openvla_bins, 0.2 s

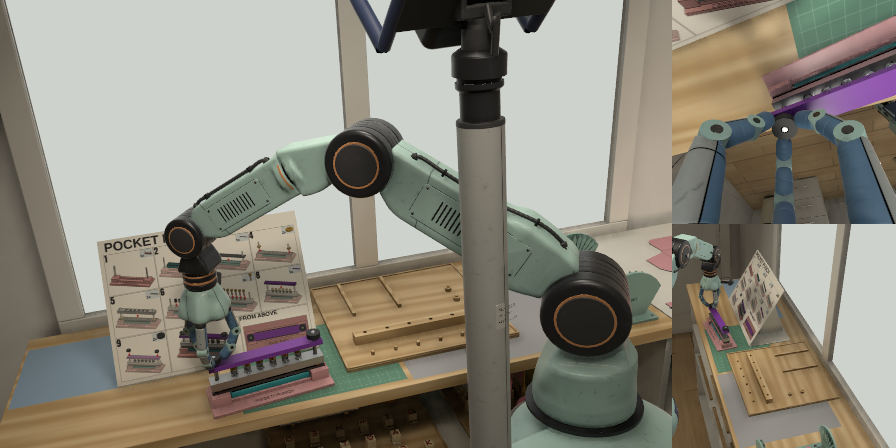R -230 245 1223, 6 92 38, 83 16 -53, 24, tips 0 -20 146, 18 10 147, -17 10 147. Base. Camera 787, -7 -92 -38

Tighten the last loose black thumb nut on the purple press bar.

128 128 128 129 139 132 17 128 129 127 126 127 127 130 127 127 128 128 128
